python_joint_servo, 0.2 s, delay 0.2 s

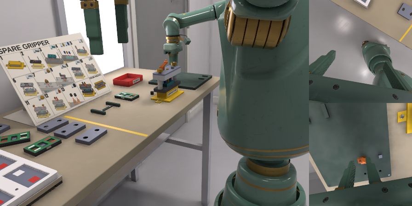R joints 71 87 -75 98 -121 92 -2, 401 -527 63, 0 0 -100, 26 97 0, 25. L joints 16 131 11 125 163 -96 62, 338 334 323, 0 0 -100, 0 -100 0, 110. Torso joints 283. Base. Camera 118 826 400, 26 -90 -35, -96 -26 -4
right.servo_j([1.245, 1.527, -1.306, 1.715, -2.106, 1.613, -0.028])
right.gripper.move(0.025)
left.servo_j([0.282, 2.292, 0.188, 2.188, 2.838, -1.670, 1.080])
left.gripper.move(0.110)
torso.move(0.283)
base.move(0.000, 0.000, 0.000)

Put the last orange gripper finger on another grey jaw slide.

right.servo_j([1.211, 1.510, -1.323, 1.693, -2.092, 1.547, -0.002])
